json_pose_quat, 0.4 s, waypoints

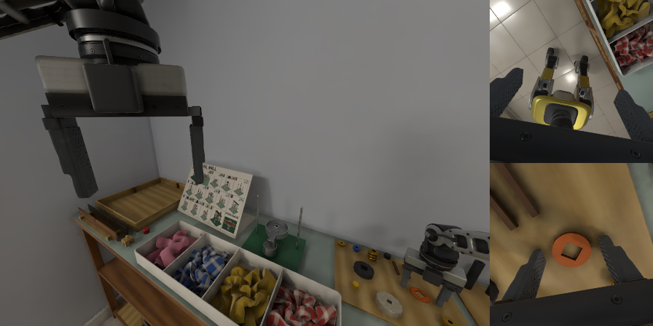R 314 -654 862, 0 0 -100, -88 -48 0, 66. L 340 32 1315, 0 0 -100, 0 -100 0, 110. Base. Camera 129 -28 1393, 91 -28 -30, -29 -96 0
{"right": {"position": [0.314, -0.654, 0.862], "rotation": [0.000, -0.859, 0.512, 0.001], "gripper": 0.066}, "left": {"position": [0.340, 0.032, 1.315], "rotation": [0.000, -1.000, 0.000, 0.000], "gripper": 0.110}, "base": [0.000, 0.000, 0.000]}

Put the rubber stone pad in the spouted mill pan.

{"right": {"position": [0.314, -0.654, 0.860], "rotation": [0.000, -0.860, 0.511, 0.001], "gripper": 0.026}}
